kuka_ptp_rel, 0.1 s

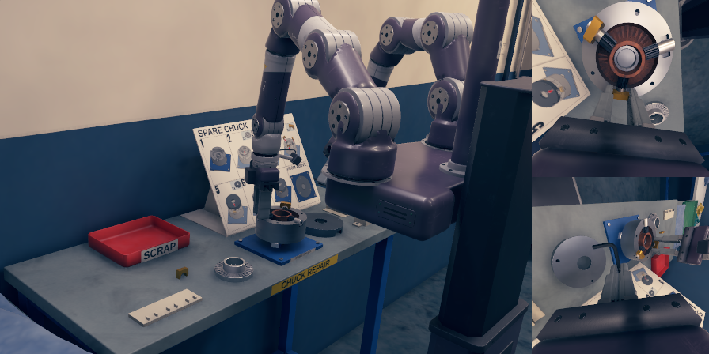R joints 22 26 58 76 53 55 -68, 388 -162 144, -2 71 -71, -1 71 71, 5. L joints -20 53 2 113 0 12 81, 407 63 101, 0 0 -100, -88 48 0, 27. Torso joints 859. Base. Camera -486 1050 616, 64 -71 -30, -73 -68 7

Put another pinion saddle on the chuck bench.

R: GRIP(0.0)
L: GRIP(22.5)
